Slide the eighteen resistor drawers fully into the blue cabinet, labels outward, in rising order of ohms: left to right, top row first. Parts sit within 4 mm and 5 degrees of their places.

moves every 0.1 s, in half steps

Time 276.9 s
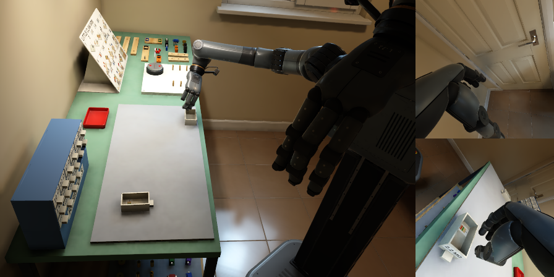C538 R499687548464593493505495400020t517529623i525565625m506565625r487541567e585622532 L538561324500600500576500565096t517513622i529394623m506393625r482393621e634558318

R525520544500474498500e448484495
R519518532500486498500e462484497
R512510518
R506504506502498498500
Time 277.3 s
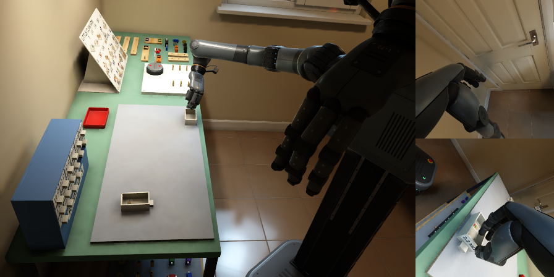C538 R502690554466593490515494401020t517529623i525565625m506565625r487541567e577620531 L538561324500600500576499565096t517513622i529394623m506393625r482393621e634558318

hold
hold
hold
hold
R500502500
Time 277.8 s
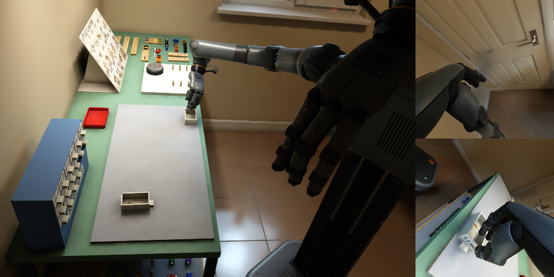C538 R502690554466594490515495401020t517529623i525565625m506565625r487541567e577619531 L538561324500600500576499565096t517513622i529394623m506393625r482393621e634558318

hold
R500502500
hold
hold
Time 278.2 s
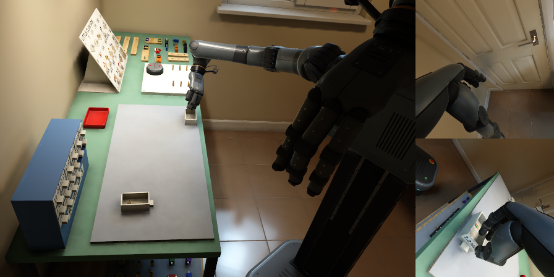C538 R502690554466594490515495401020t517529623i525565625m506565625r487541567e577620531 L538561324500600500576499565096t517513622i529394623m506393625r482393621e634558318

hold
Re500508498
Re500522492
Re500532486
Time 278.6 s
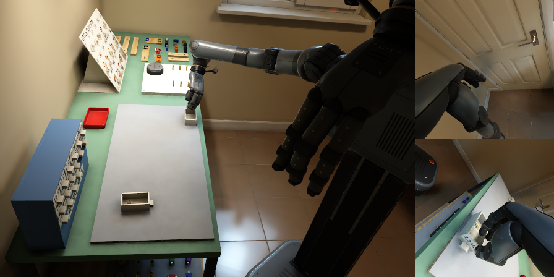C538 R502690554467594490515495401020t517529623i525565625m506565625r487541567e577622530 L538561324500600500576499565096t517513622i529394623m506393625r482393621e634558318

R500500500e498536482
Re496528486
hold
hold
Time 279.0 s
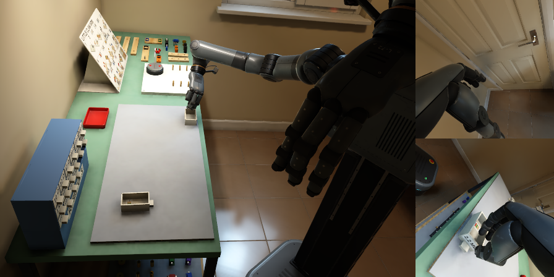C538 R502690554467594490515495401020t517529623i525565625m506565625r487541567e576627528 L538561324500600500576499565096t517513622i529394623m506393625r482393621e634558318

hold
R502512498t500504500i500495500m500495500
R502526498500500498500
R500532498t500504500i499495500m500495500
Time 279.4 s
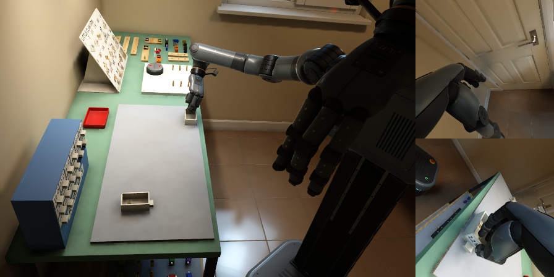C538 R503693554467594490515495401014t517531623i525562625m506562625r487541567e575628527 L538561324500600500576499565096t517513622i529394623m506393625r482393621e634558318

R500526500t500504500i499494500m500495500
R500516500i499495500m500495500
Rt500503500i499494500m500495500
Rt500504500i499494500m500495500
